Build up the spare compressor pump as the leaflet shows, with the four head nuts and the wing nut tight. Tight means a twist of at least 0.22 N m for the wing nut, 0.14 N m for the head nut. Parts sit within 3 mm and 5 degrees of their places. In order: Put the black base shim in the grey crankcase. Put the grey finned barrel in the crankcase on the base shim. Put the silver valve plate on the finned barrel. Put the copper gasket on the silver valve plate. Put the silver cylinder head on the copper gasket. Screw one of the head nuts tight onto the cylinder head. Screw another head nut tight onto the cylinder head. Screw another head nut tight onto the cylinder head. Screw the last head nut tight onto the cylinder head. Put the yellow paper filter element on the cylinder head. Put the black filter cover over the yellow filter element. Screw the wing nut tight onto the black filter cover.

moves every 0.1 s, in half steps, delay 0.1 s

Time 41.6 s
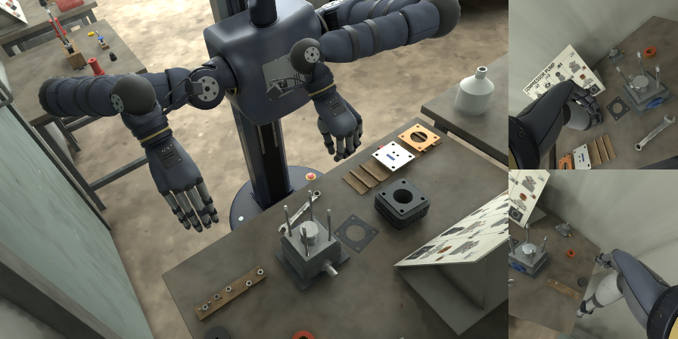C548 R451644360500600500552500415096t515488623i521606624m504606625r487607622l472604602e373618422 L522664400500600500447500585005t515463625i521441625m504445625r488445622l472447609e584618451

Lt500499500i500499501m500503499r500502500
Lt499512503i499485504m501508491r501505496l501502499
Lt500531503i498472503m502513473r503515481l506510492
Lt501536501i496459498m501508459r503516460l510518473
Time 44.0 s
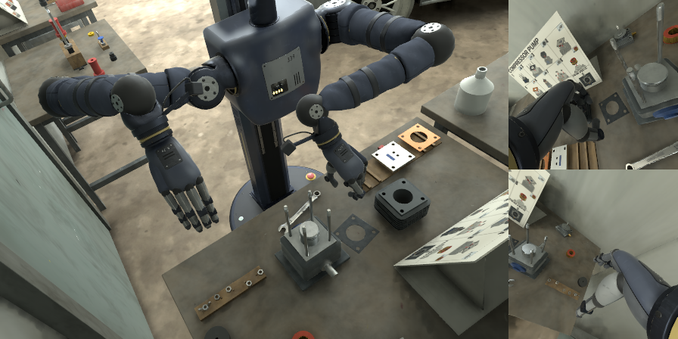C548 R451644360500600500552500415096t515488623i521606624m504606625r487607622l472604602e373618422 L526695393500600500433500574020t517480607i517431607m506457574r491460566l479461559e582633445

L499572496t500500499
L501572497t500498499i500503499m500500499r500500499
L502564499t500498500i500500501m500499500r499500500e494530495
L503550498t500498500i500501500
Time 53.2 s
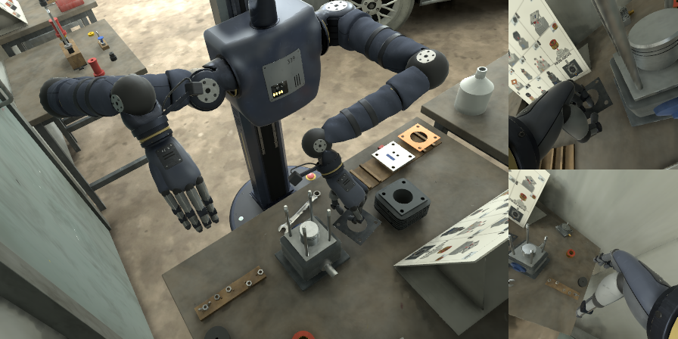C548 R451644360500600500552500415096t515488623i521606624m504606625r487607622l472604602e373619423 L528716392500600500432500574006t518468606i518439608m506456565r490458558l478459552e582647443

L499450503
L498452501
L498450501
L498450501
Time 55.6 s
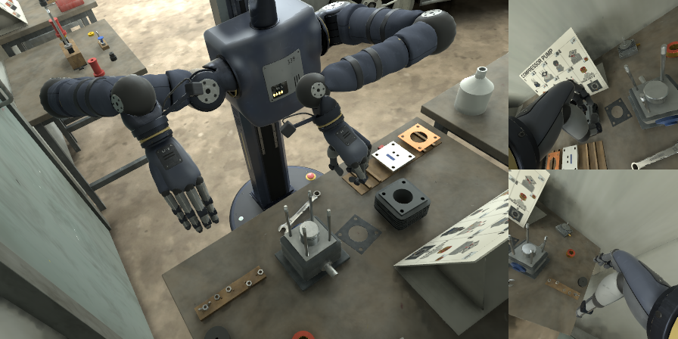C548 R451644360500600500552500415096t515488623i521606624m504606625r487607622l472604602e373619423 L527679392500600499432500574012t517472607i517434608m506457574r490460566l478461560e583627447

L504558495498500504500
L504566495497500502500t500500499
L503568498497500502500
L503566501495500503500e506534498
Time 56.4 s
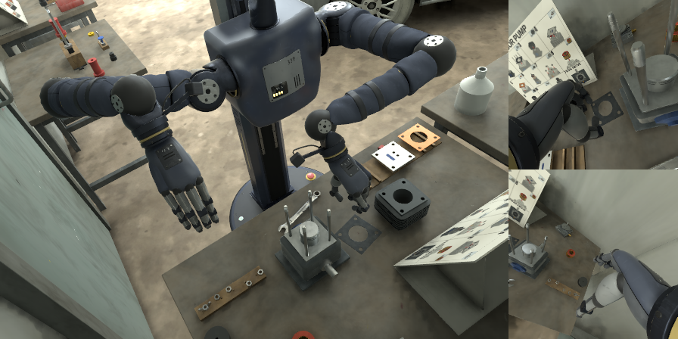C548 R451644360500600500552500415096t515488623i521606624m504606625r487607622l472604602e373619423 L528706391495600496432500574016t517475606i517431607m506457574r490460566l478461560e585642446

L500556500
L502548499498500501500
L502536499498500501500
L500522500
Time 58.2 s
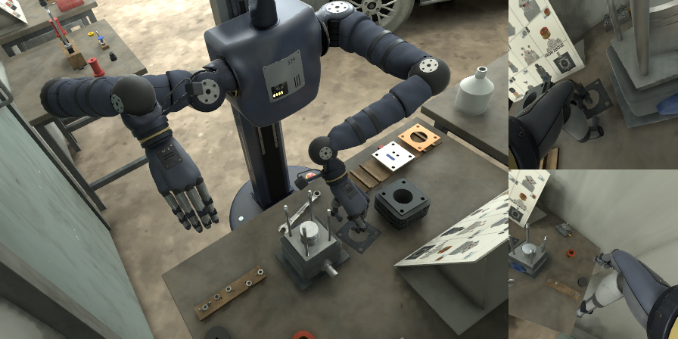C548 R451644360500600500552500415096t515488623i521606624m504606625r487607622l472604602e374619423 L528727391493599493432500574016t517475606i517431607m506457574r490460566l478461560e585655445

L498508501
hold
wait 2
L502500499
L502502499
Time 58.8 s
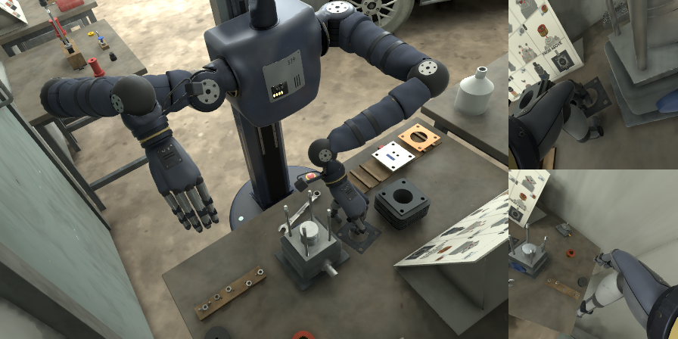C548 R451644360500600500552500415096t515488623i521606624m504606625r487607622l472604602e374619423 L528728391493599493432500574016t517475606i517431607m506457574r490460566l478461560e584656445

L500504500
L500506500
L500504500
L500506500
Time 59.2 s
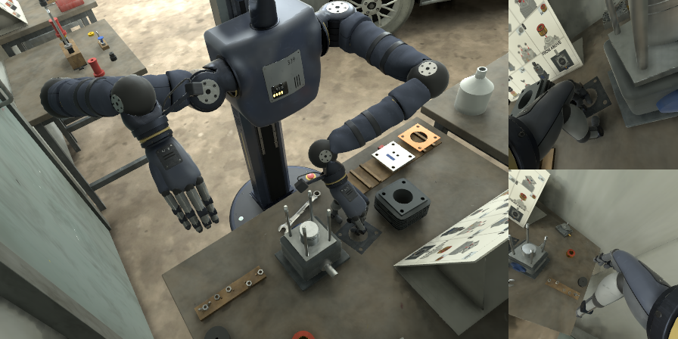C548 R451644360500600500552500415096t515488623i521606624m504606625r487607622l472604602e374619423 L528729391493599493432500574016t517475606i517431607m506457574r490460566l478461560e584657445

hold
L500504500
hold
Li500500501
Lt500501501
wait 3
Lt500500501
hold
hold
Lt500495500i500505500
L501504502
Li501505500
Li501505500
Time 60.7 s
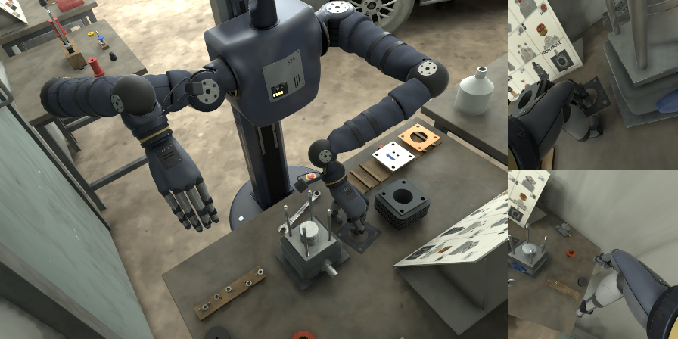C548 R451644360500600500552500415096t515488623i521606624m504606625r487607622l472604602e374619423 L528729391493599493432500574011t517472606i517435608m506457574r490460566l478461560e584657445

L500502500i500505500
Lt500498500i500505500
L500504500t500497500i500505500
Lt501500500i500501500
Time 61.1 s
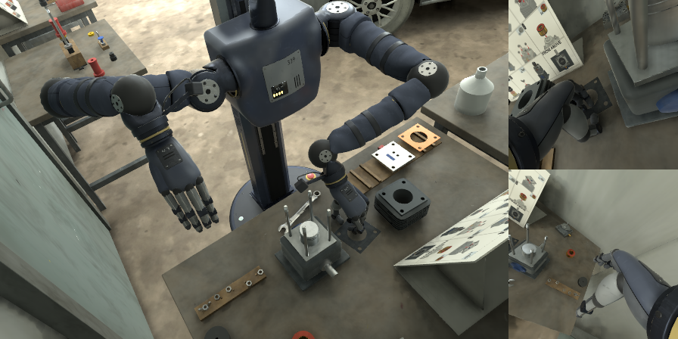C548 R451644360500600500552500415096t515488623i521606624m504606625r487607622l472604602e374619423 L528729391493599493432501574007t517470606i518440608m506457574r490460566l478461560e584657445

Lt501498499i501502499m500500499r500500499l501500499
L500504500t501496498i501504497m500500497r500500497l501500497
hold
L500502500m500500497r500500497l501500497
Lm500500497r500500497
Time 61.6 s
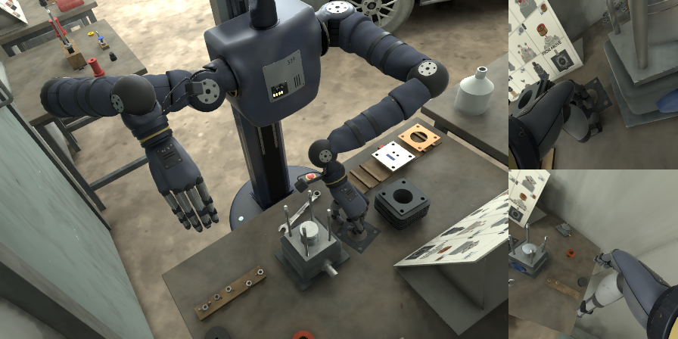C548 R451644360500600500552500415096t515488623i521606624m504606625r487607622l472604602e374619423 L528729391493599493432501574006t518469606i518439608m506457571r490460563l479461557e584657445

Lm500500497l500500498
L500504500m500500497r500500497l500500498
hold
Lm500500497r500499497l500499498
hold
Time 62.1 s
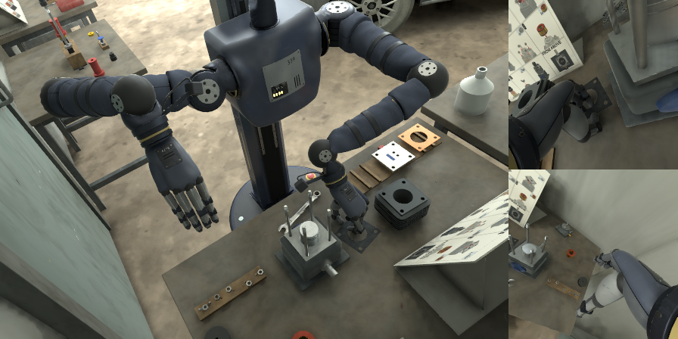C548 R451644360500600500552500415096t515488623i521606624m504606625r487607622l472604602e374619423 L528729391493599493432501574006t518469606i518439608m506457567r490460559l479460554e584657445

Lm500500497r500499498l500499498
hold
hold
L500500500m500499499r500499499l500499499
L501498502
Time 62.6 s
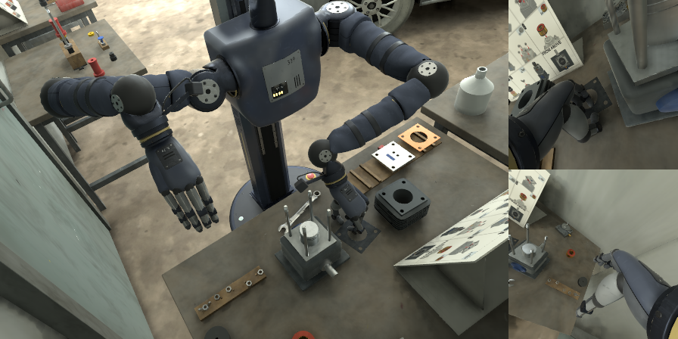C548 R451644360500600500552500415096t515488623i521606624m504606625r487607622l472604602e374619423 L528729391493599493432501574006t518469606i518439608m506457564r490459557l479459552e584657445

L501496504
L498496508
L494496516
L492498527498502501500
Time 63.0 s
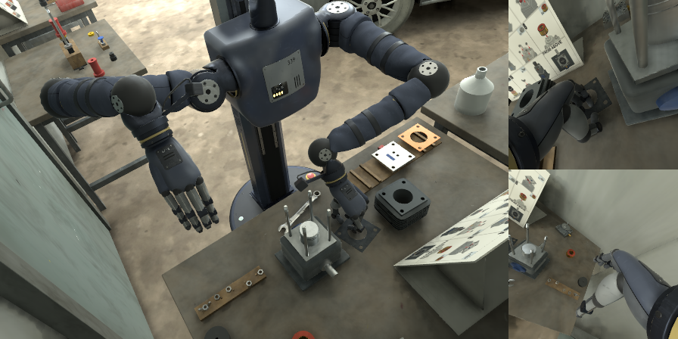C548 R451644360500600500552500415096t515488623i521606624m504606625r487607622l472604602e374619423 L528728392493599493432500574006t518468606i518439608m506456563r490458556l478458551e585657446

L490500541498504501500
L490500553500504500500
L487500555502504499500e504498502
L485500552502504499500
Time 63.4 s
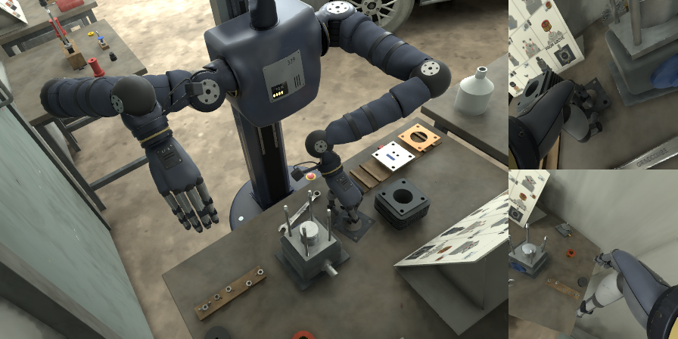C548 R451644360500600500552500415096t515488623i521606624m504606625r487607622l472604602e374619423 L526728400492599492434501575006t518468606i518439608m506456563r490458556l478458551e586658447

L483498546500504500500t499498498i501506497m500499500r499499499
L487498541500504500500
L491494536
L492488530
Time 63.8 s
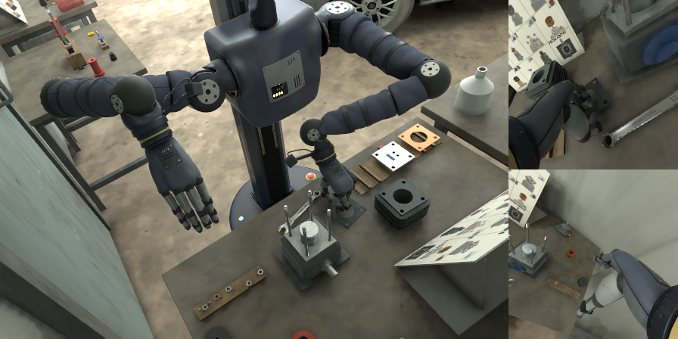C548 R451644360500600500552500415096t515488623i521606624m504606625r487607622l472604602e374619423 L522728410492599493436501577007t518468606i518439608m506455563r490457556l478458551e586658447

L497482524e502486499
L505478525
L524482535
L539490546
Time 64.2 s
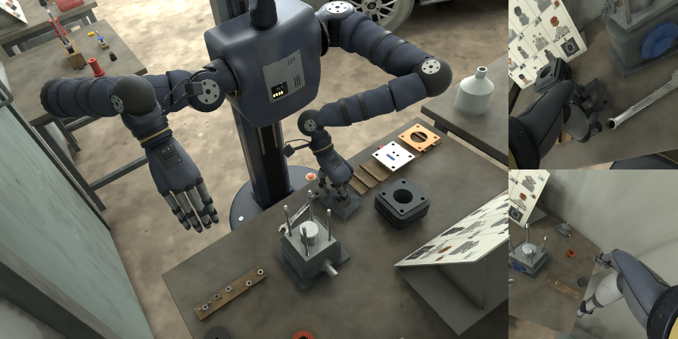C548 R451644360500600500552500415096t515488623i521606624m504606625r487607622l472604602e374619423 L522724416492599493437501577007t518468606i518439608m506455563r489457556l478458551e587656447

L553498558e550490541
L557500565
L556500556
L551502542
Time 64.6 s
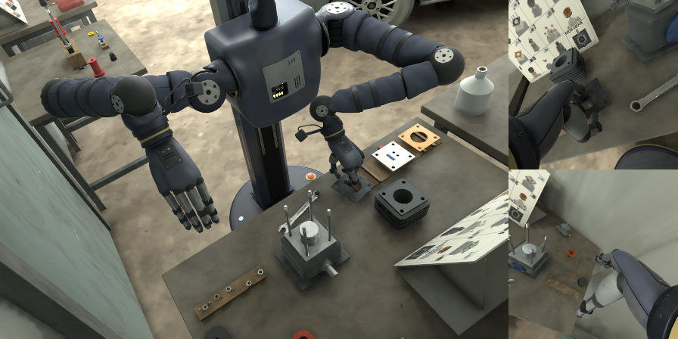C548 R451644360500600500552500415096t515488623i521606624m504606625r487607622l472604602e374619423 L532723428492599493437501577007t518468606i518439608m506455563r489457556l478458551e597655456

L539506529e536490541
L524508517
L510508508
L501510502t498498499
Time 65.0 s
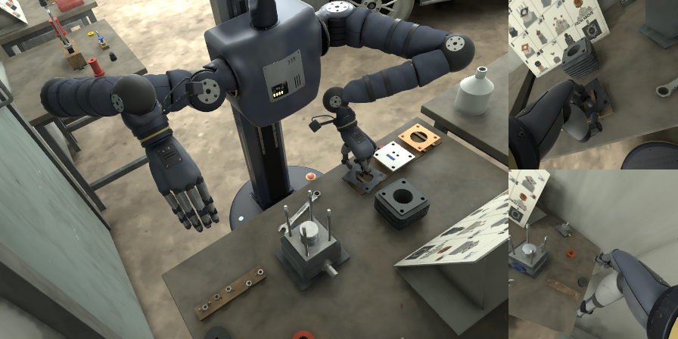C548 R451644360500600500552500415096t515488623i521606624m504606625r487607622l472604602e374619423 L541724435492599493437501577007t518468606i518439608m506455563r489457556l478458551e605653465

hold
hold
hold
Lt500499499i501503499
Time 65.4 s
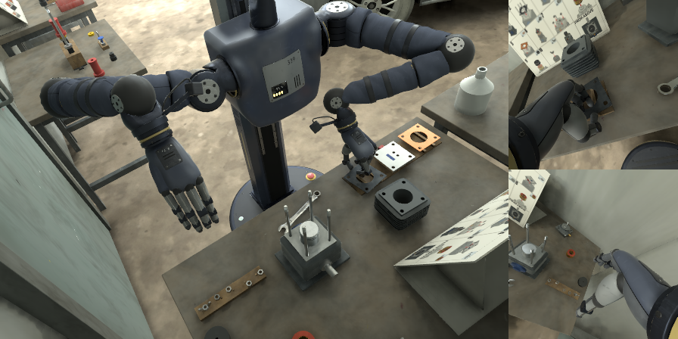C548 R451644360500600500552500415096t515488623i521606624m504606625r487607622l472604602e373619423 L541725435492599493437501577007t517469607i518439608m506455563r489457556l478458551e605654465

Lt501500500i500501500
Lt500502500i500498500
Lt500504501i499497500
Lt499505500i499495500
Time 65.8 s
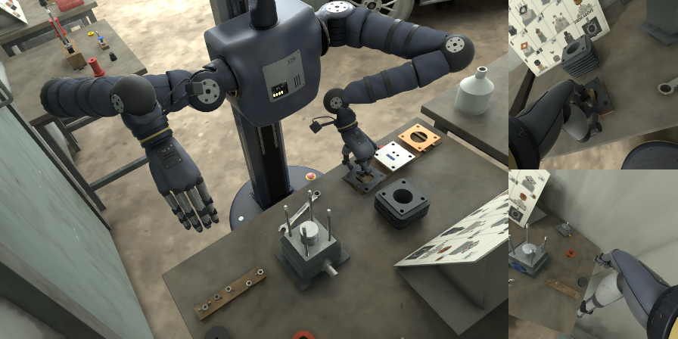C548 R451644360500600500552500415096t515488623i521606624m504606625r487607622l472604602e374619423 L541725435492599493437501577007t518469607i518439608m506455563r489457556l478458551e605654465

Lt499507500i499492500m500501503r500501502l500501501
Li499492500m500501506r501503503l500500503
Lt500502500i499493500m500500506r500502506l500501504
Lm500500506r500501504l501503504
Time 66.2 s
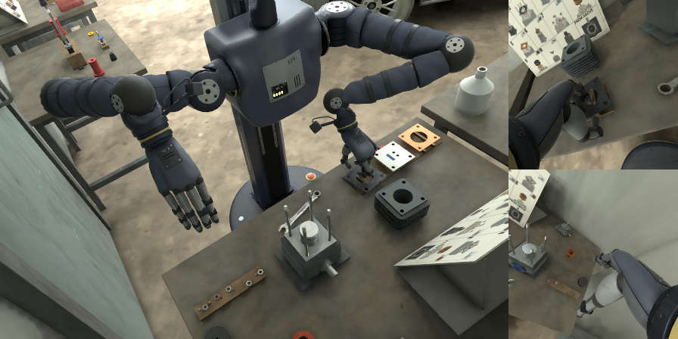C548 R451644360500600500552500415096t515488623i521606624m504606625r487607622l472604602e374619423 L541725435492599493437501577018t517476607i517431607m506456566r490459558l478459552e605654465

Li500499500m500501505l501502505
Li500502500m500501504r500500502
Lr500500502
L502494499i500502500r500500502l500500501
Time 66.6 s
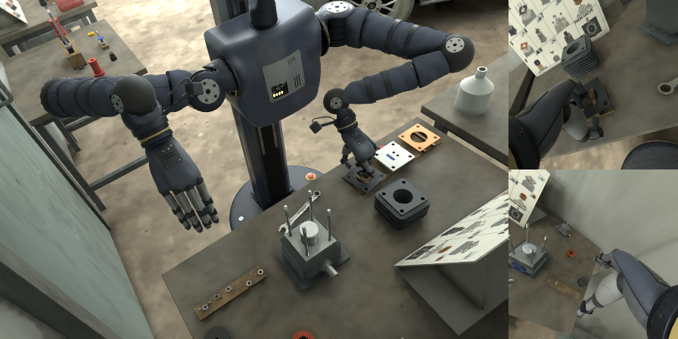C548 R451644360500600500552500415096t515488623i521606624m504606625r487607622l472604602e374619423 L541725435492599493437501577019t517476607i517428608m506456573r490460562l479461558e605654465

L505484497r500500502l500500501
L506480491503500498500r500500502
L507480485505500497500r500500502
L509482482505498494500
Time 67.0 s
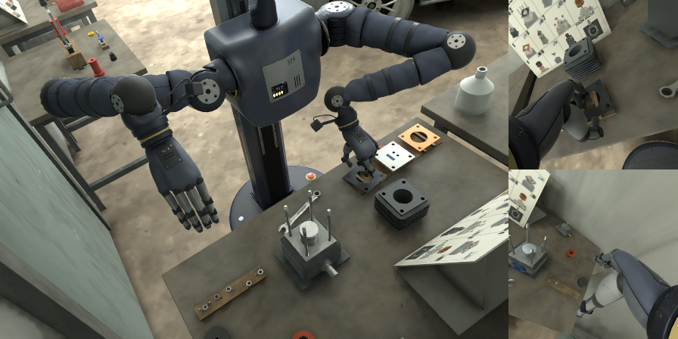C548 R451644360500600500552500415096t515488623i521606624m504606625r487607622l472604602e374619423 L542723434493600494436500577018t517476607i517430608m506456574r490460565l478461559e606652466

L512482479505498494500
L512482479505498494500e497472495
L511480480505498494500
L507484485504498495500
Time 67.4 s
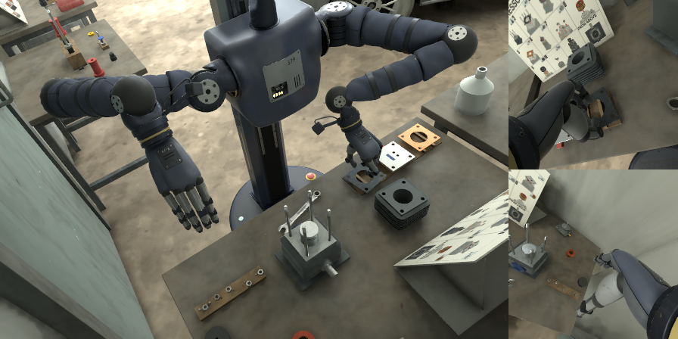C548 R451644360500600500552500415096t515488623i521606624m504606625r487607622l472604602e374619423 L545719430497600498436500576018t517476607i517430608m506456574r490460566l478461560e605647465

L505492494
L502498499
hold
L500500500
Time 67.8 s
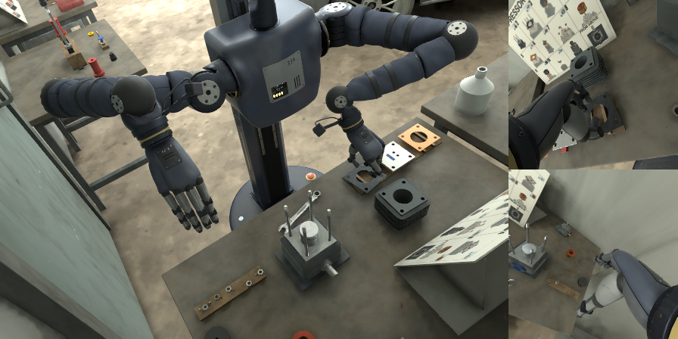C548 R451644360500600500552500415096t515488623i521606624m504606625r487607622l472604602e374619423 L546717428499600500435500576018t517476607i517430608m506456574r490460566l478461560e605645464

Lt500501501i500499502m500500501
Lt501506508i499492511m499499512r500501505l501501501
Lt501518516i501479517m498488533r499499525l502503513
Lt501529515i502474513m498459546r498473550l499491538
Lt499528507i504479505m499446536r497443548l493458546
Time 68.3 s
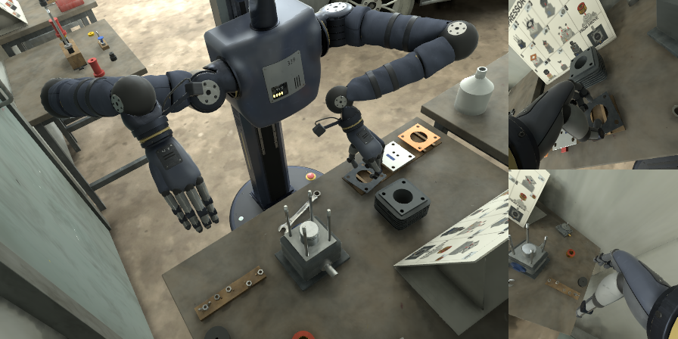C548 R451644360500600500552500415096t515488623i521606624m504606625r487607622l472604602e374619423 L546717428499600500435500576032t518484616i516419620m505455590r490462575l480463564e605645464

Lt498516500i504490500m500457515r499442526l491438528
Lt498507499i503494499m500475502r500461504l492449504
Lm500488500r500482498l500476494
Lm500494500l501490495
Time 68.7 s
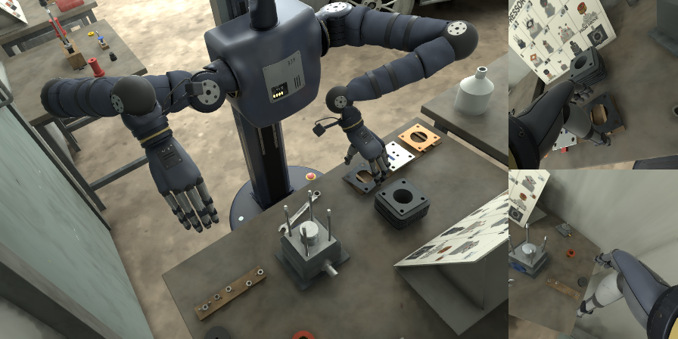C548 R451644360500600500552500415096t515488623i521606624m504606625r487607622l472604602e374619423 L546717428499600500435500576096t516511623i521397625m504400625r488401623l471406607e605645464

hold
L500502500
L500504500
L501508502
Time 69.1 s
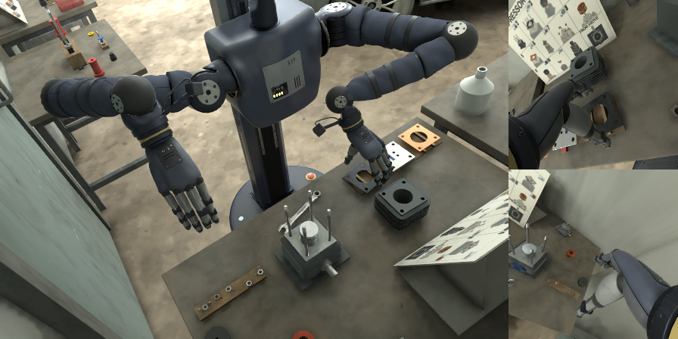C548 R451644360500600500552500415096t515488623i521606624m504606625r487607622l472604602e374619423 L546717428499600499435500576096t516512623i521394624m504394625r487393622l472396602e605645464

L501512502
L501518502
L501520502
L501520502
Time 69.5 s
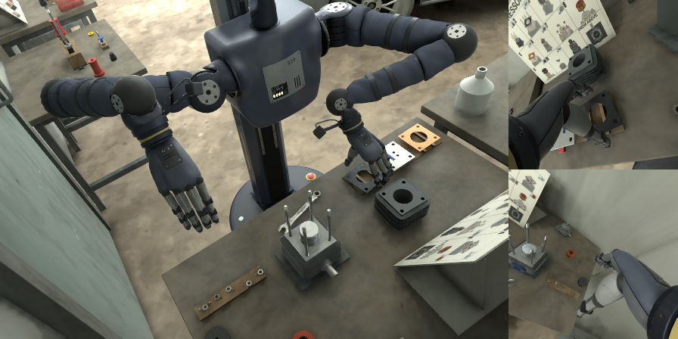C548 R451644360500600500552500415096t515488623i521606624m504606625r487607622l472604602e374619423 L546719429499600499435500576096t516512623i521394624m504394625r487393622l472396602e605647464

L503518501500502500500
L501514502
L500508500
L500504500
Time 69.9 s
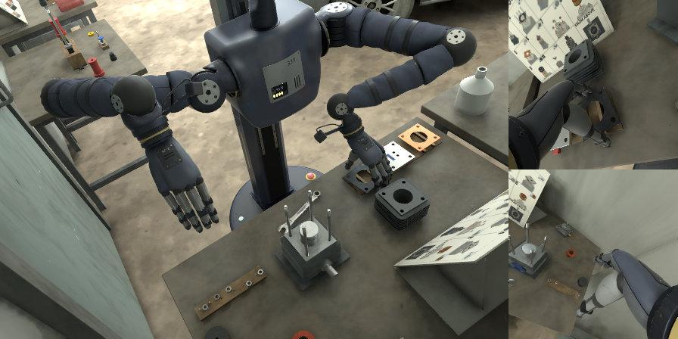C548 R451644360500600500552500415096t515488623i521606624m504606625r487607622l472604602e374619423 L546723429499600500436500576096t516512623i521394624m504394625r487393622l472396602e605649464

L500502500
hold
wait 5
Lt499496501i500505501m500505500r500505500l500503502
hold
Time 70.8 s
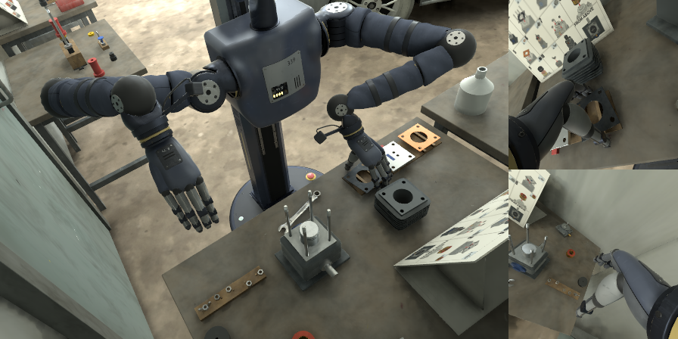C548 R451644360500600500552500415096t515488623i521606624m504606625r487607622l472604602e374619423 L546724429499600500436500576096t515512623i521395624m504394625r487393622l472396602e605650464

Lt500494501i500507501m500505500r500505500l500503502
Lt500494500i500505500m500505500r500505500l501504502
Lt500495500i500505500m500505500r500505500
Lt500501500i500504500m500505500r500505500l500504502
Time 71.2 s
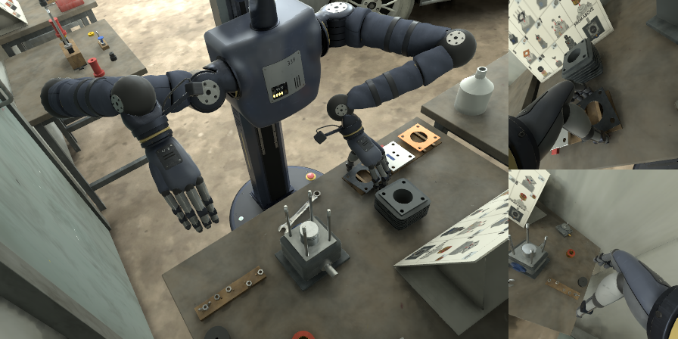C548 R451644360500600500552500415096t515488623i521606624m504606625r487607622l472604602e374619423 L546724429499600500436500576088t515505624i521404626m504400625r487401622l472401605e605650464

Li500505500m500505500r500505500l500504502
Li500499500m500505500r500505500l500504502
Lm500505500r500499500l500504502
Lm500505500r500499500l500504502
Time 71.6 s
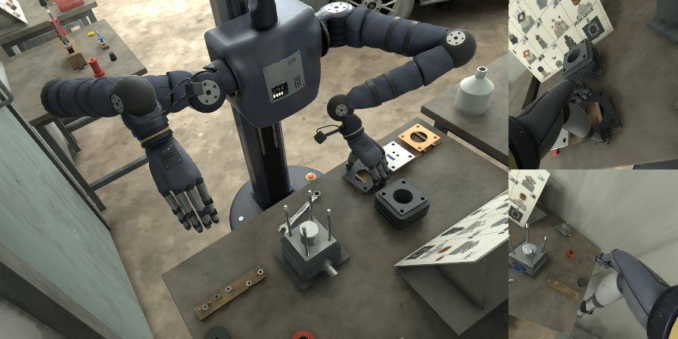C548 R451644360500600500552500415096t515488623i521606624m504606625r487607622l472604602e374619423 L546724429499600500436500576087t515507624i521405625m504406625r487405621l472406607e605650464

Lm500505500l500504501
Lt500495501i500502500m500501500l500501500
Lt500492501i500503500m500501500r500501500
hold
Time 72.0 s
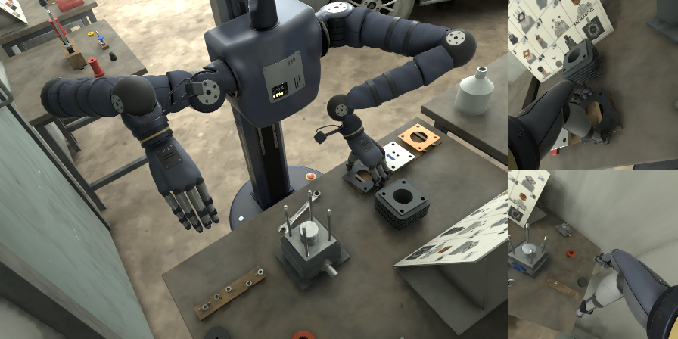C548 R451644360500600500552500415096t515488623i521606624m504606625r487607622l472604602e374619423 L546724429499600500436500576084t515506624i521405625m504407625r487404621l473413610e605650464

Li500503500m500504500l500497499
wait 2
L500492500r500502500
L500486500
hold
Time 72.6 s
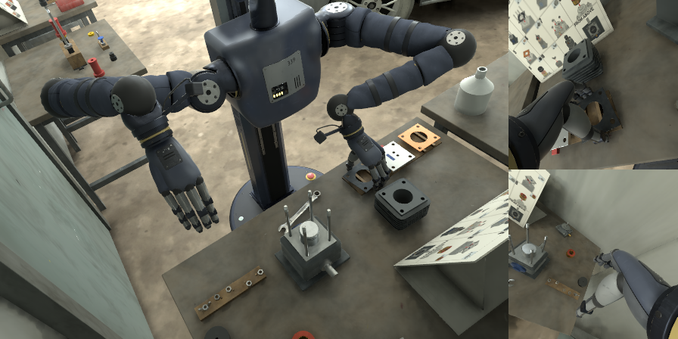C548 R451644360500600500552500415096t515488623i521606624m504606625r487607622l472604602e374619423 L546723429499600500436500577082t515505624i521406625m504408625r487404621l473412610e605650464

hold
hold
hold
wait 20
L499490498
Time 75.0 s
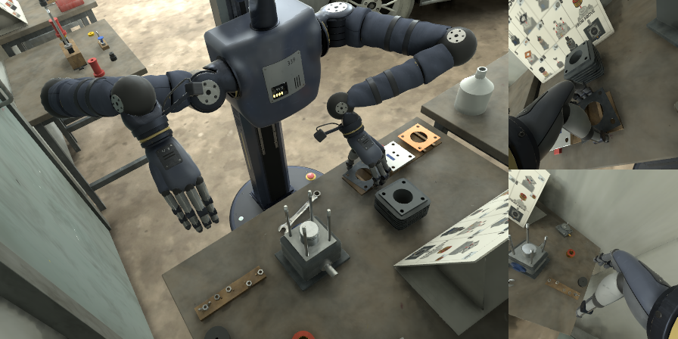C548 R451644360500600500552500415096t515488623i521606624m504606625r487607622l472604602e374619423 L546722429499600500436500576082t515505624i521406625m504409625r487405621l473412609e605649464

L498480497
L498470497e498474497
L497460495
L494450492
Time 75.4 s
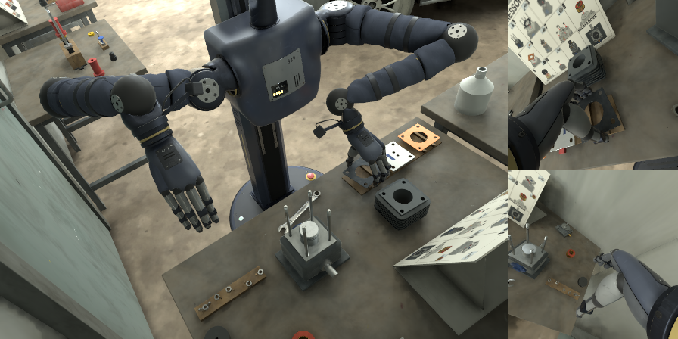C548 R451643360500600500552500415096t515488623i521606624m504606625r487607622l472604602e373618423 L546717428499600500435500576082t515504624i521406625m504409625r487405621l473412609e605646464

L493442490
L493438486
L489440481e491458497
L486444476500502500500
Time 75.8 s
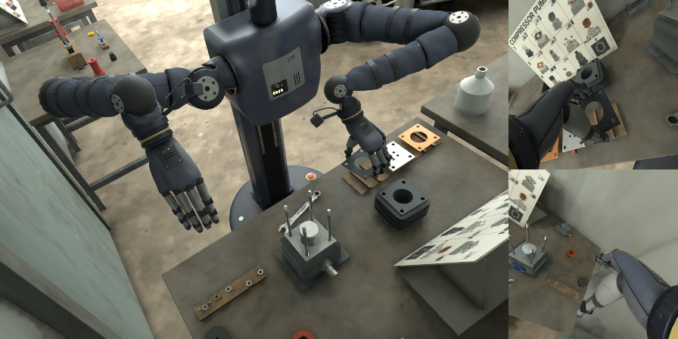C548 R451644360500600500552500415096t515488623i521606624m504606625r487607622l472604602e373618422 L544705425499600500435500576082t515504624i521406625m504409625r487405621l473412609e604639464

L481446472500504500500
L477450470501504502500
L474454469501504502500
L473456468500506500500
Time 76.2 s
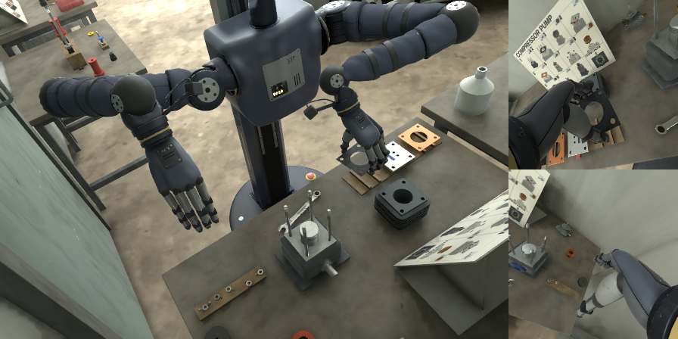C548 R451644360500600500552500415096t515488623i521606624m504606625r487607622l472604602e373618422 L540693419499600500437499578082t515504624i521406625m504409625r487405621l473412609e601631462

L473454468500506500500
L474450467499504503500e476468487
L473448465499504503500
L473450465498506501500
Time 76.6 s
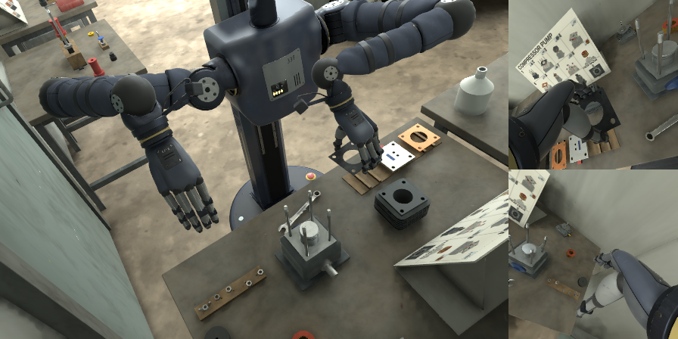C548 R451644360500600500552500415096t515488623i521606624m504606625r487607622l472604602e373618422 L534683412498600500440499580082t515504624i521406625m504409625r487405621l473412609e596626459

L473452465
L476452465500504500500
L476454465501504502500
L476458465499504503500
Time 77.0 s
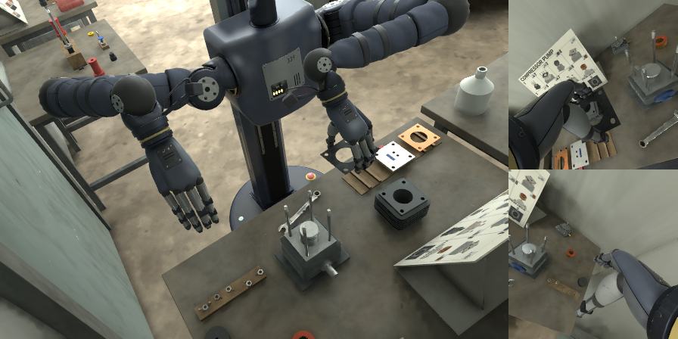C548 R451644360500600500552500415096t515488623i521606624m504606625r487607622l472604602e373618422 L528673404498600501443498582082t515504624i521406625m504409625r487405621l473412609e591620455

L475464464498504501500
L470476460
L466486455500502500500
L464496452
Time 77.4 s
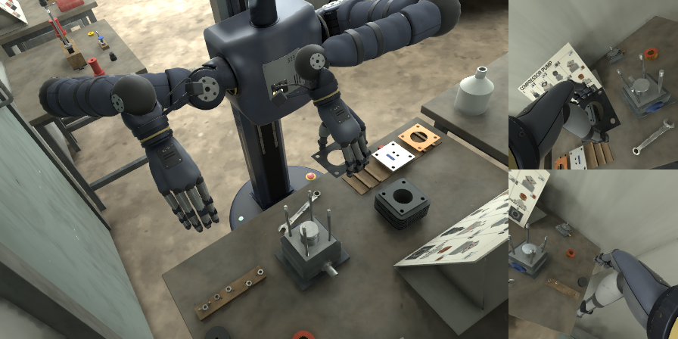C548 R451644360500600500552500415096t515488623i521606624m504606625r487607622l472604602e373618422 L522666396497600501445498584082t515504624i521406625m504409625r487405621l473412609e584618452

L464502452e455498473
L463502453
L460498452
L460498450
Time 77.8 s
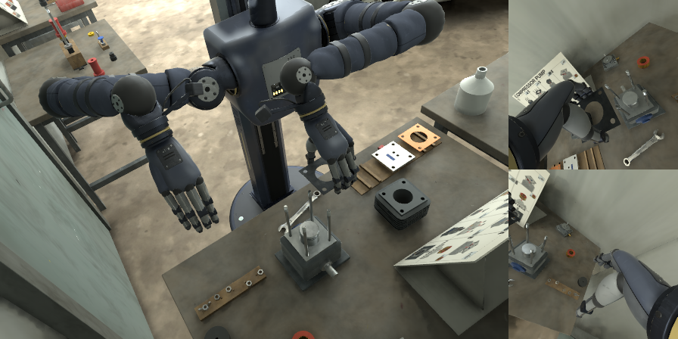C548 R451644360500600500552500415096t515488623i521606624m504606625r487607622l472604602e373618422 L514666385497600501445497584082t515504624i521406625m504409625r487405621l473412609e574618445

L465496449
L467500452
L470506457
L476512465
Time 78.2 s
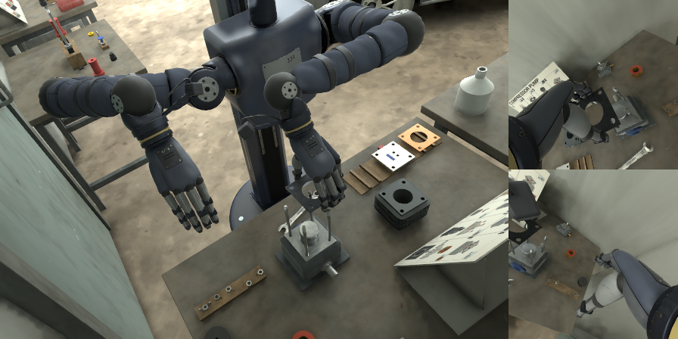C548 R451644360500600500552500415096t515488623i521606624m504606625r487607622l472604602e373618422 L506666374497600501446497584081t515504624i521406625m504409625r487405621l473412609e563619440

L483518475
L492520488
L498518497
L500510500
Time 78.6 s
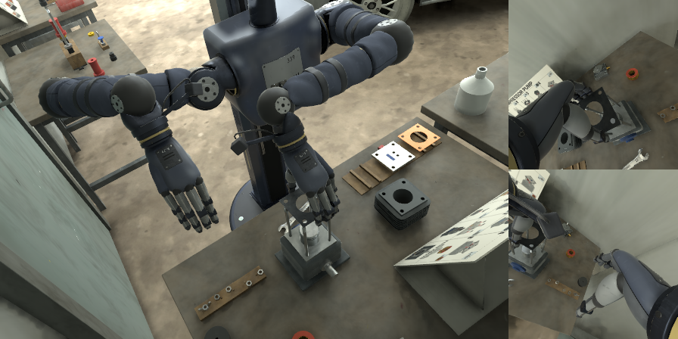C548 R451644360500600500552500415096t515488623i521606624m504606625r487607622l472604602e373618422 L503670369497600501445498584081t515504624i521406625m504409625r487405621l473412609e557622437

hold
hold
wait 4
L497506499e496496501
L496514498502502499500
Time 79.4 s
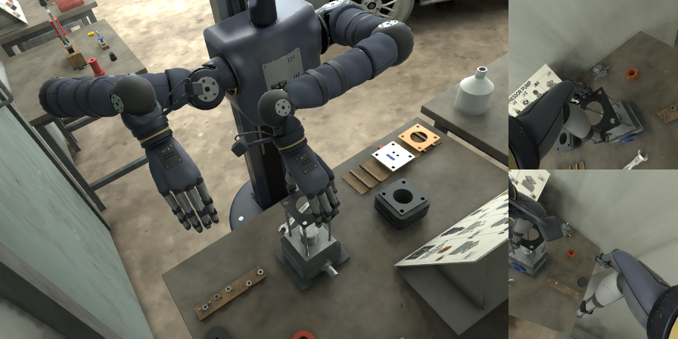C548 R451644360500600500552500415096t515488623i521606624m504606625r487607622l472604602e373618422 L502671369497600501445498584081t515504624i521406625m504409625r487405621l473412609e557623437

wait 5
L500500500
hold
hold
hold
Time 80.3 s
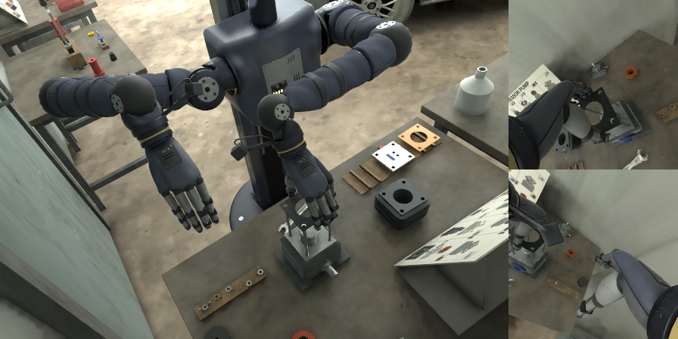C548 R451644360500600500552500415096t515488623i521606624m504606625r487607622l472604602e373618422 L502673369497600501446497584081t515504624i521406625m504409625r487405621l473412609e556623437

hold
L500502500
hold
L500504500
L500504500
L499506503
